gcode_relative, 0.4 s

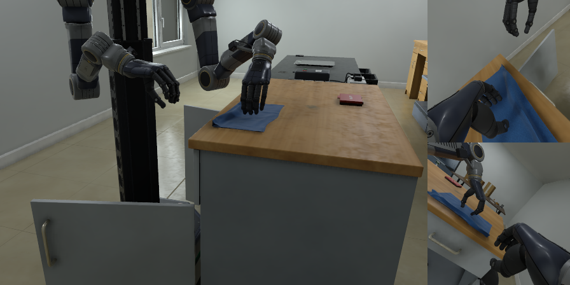R 448 -50 916, 32 32 -89, 63 63 45, 26, tips 15 26 125, 21 68 126, 4 67 126, -12 68 121, -28 70 109. L 476 198 875, 0 -1 -100, -67 74 -1, 43, tips 15 -18 124, 21 -76 125, 4 -76 125, -12 -77 122, -28 -79 110. Camera 1360 -384 1151, -83 43 -35, 46 89 1

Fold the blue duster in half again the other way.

T1 G91 G1 X0.0 Y0.0 Z0.0 A0.0 B0.0 C0.0 S26.1
T2 G91 G1 X0.0 Y-0.3 Z-9.5 A0.0 B0.0 C0.0 S42.4
